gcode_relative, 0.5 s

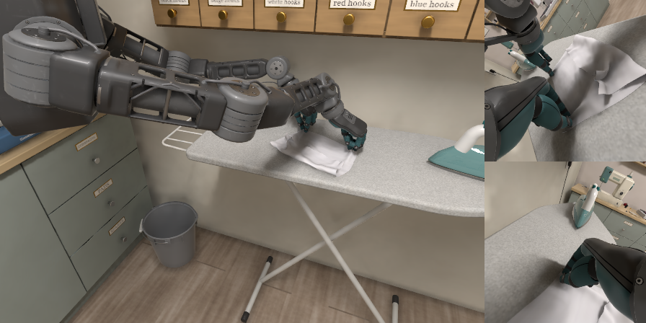R 748 -133 894, 14 16 -98, 72 -69 -2, 0, tips 15 49 123, 16 64 125, 6 44 72, -10 40 63. L 676 23 895, 19 10 -98, -41 91 1, 0, tips 14 -39 125, 16 -53 126, 6 -43 66, -10 -41 58. Base. Camera 187 -823 1407, 24 79 -56, 95 -32 -4

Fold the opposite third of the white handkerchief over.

T1 G91 G1 X-2.8 Y-1.9 Z5.4 A1.3 B-1.2 C-1.0 S0.4
T1 M100 (thumb) 0.0 -1.2 0.7
T1 M100 (index) -0.4 1.1 0.8
T1 M100 (middle) 0.2 0.2 -5.1
T1 M100 (ring) 0.0 0.6 -3.9
T2 G91 G1 X-3.0 Y-2.2 Z5.5 A0.6 B-1.7 C0.0 S0.0
T2 M100 (thumb) -0.5 2.2 1.4
T2 M100 (index) -0.6 -2.1 1.6
T2 M100 (middle) 0.0 -1.6 -1.7
T2 M100 (ring) 0.0 -1.3 -2.3
